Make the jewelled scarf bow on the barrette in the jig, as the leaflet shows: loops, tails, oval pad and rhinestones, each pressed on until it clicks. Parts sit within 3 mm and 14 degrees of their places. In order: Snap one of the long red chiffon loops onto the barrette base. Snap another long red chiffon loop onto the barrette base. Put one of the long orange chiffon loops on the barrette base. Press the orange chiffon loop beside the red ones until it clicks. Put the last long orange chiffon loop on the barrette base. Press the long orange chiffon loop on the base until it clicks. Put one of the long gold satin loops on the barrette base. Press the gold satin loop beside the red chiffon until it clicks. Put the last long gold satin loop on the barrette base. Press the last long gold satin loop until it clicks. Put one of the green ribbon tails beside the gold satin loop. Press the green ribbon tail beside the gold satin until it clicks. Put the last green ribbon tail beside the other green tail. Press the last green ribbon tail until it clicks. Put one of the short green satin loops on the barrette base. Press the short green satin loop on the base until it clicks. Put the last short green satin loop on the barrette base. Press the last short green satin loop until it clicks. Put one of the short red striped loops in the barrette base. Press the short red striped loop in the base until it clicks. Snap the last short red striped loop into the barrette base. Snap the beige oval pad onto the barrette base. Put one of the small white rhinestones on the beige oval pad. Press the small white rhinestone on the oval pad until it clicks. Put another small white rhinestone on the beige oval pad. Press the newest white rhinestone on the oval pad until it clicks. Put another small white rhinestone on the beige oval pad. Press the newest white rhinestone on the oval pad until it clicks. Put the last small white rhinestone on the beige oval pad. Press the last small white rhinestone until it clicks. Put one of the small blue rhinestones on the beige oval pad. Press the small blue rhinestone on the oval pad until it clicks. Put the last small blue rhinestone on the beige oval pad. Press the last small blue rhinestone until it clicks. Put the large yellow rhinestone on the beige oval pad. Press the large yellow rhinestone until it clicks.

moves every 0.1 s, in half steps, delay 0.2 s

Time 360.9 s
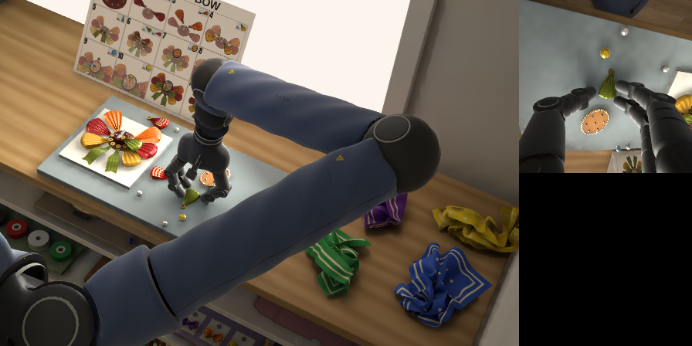C547 R499839560487599507408486536030t500473677i515526678m485525679e576717477

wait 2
Rt500505500i500495500m500494500
hold
Ri500495500m500494500
Rt500505500i500495500m500494499
Rt500501500i500495500m500493499
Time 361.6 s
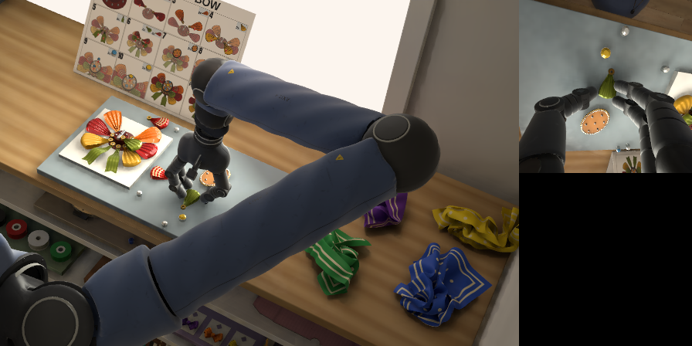C547 R499840560487599507408486536022t500477677i515522678m485521679e576717477

Ri500495500
Rt500499500i500495500m500498500
Ri500495500m500499499
Ri500494500
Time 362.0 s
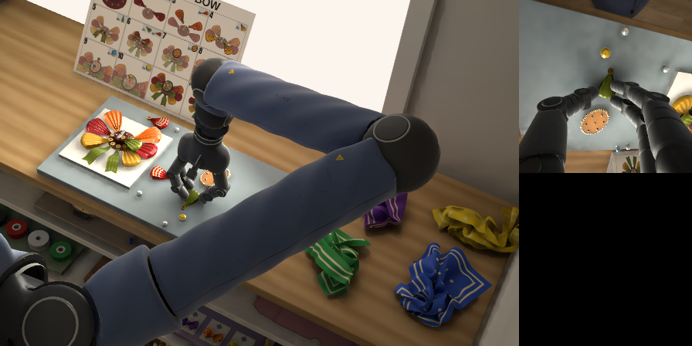C547 R499839560487599507408485536018t500477677i515516678m485519679e576717477

Ri500494499
Ri500493499
Rt500503499i500497499m500499500
Rt500506498i500495498m500496499
R500500498500500498500
Ri500494498
R498500498
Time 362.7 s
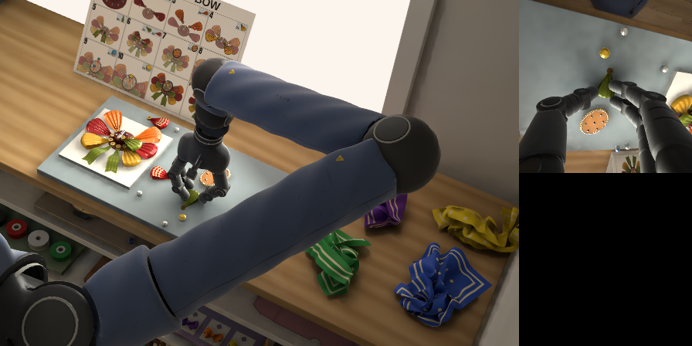C547 R499839560487599507408485536017t500477677i515515679m485518678e576717477

hold
hold
R498496498
R498492498
R496488499
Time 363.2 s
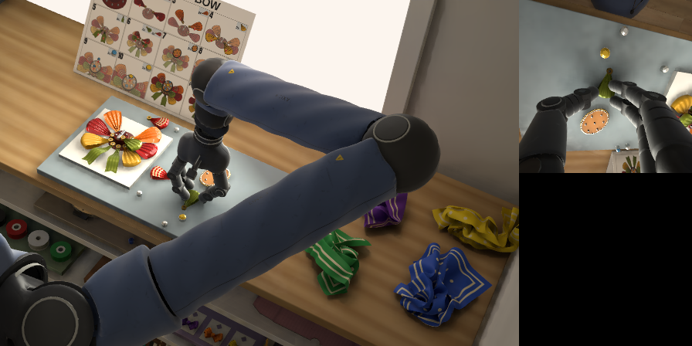C547 R499839560487599507408486536017t500477677i515514679m485518678e576717477

R496484499
R498480500500498500500
R496474501500492500500
R493468504500484500500e491480496
